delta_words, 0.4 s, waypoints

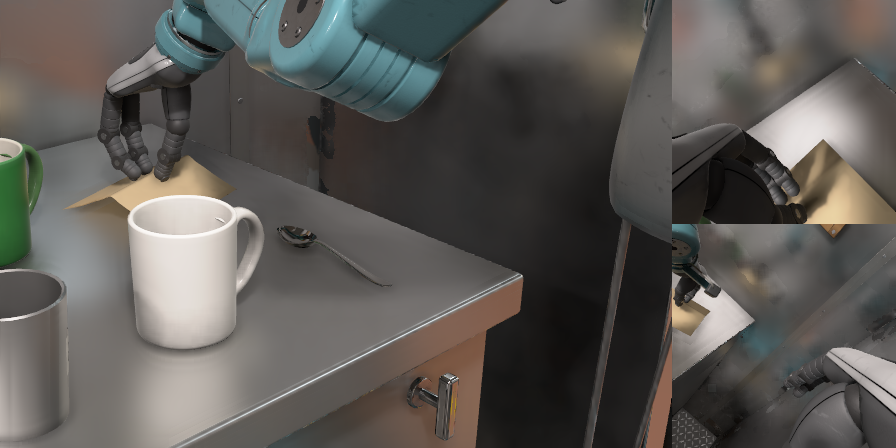R 170 184 1020, 0 100 0, -70 0 71, 96, tips 15 -12 123, 21 106 124, 4 106 125. L -173 364 970, 0 100 0, 89 0 -45, 9, tips 16 -36 124, 21 -59 125, 4 -61 125. Camera 400, 1 40 92, 100 -2 0

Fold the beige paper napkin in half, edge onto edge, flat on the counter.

R right 0 L right 1 up 1 ccw 1 open 71t499538501i500464501m500468501
